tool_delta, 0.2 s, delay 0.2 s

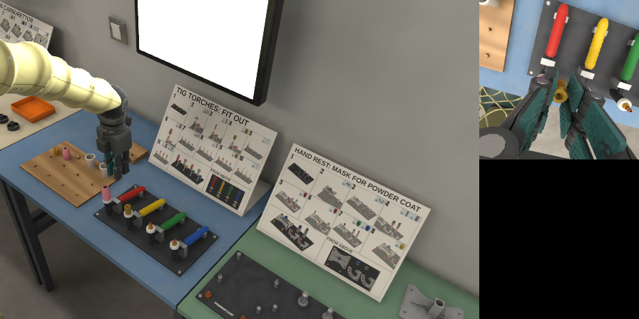R -269 828 896, 0 100 1, 83 1 -56, 14. Base. Camera 1026, 6 64 76, 100 -10 0

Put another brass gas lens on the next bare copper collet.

R482577500499500501495 B500500500
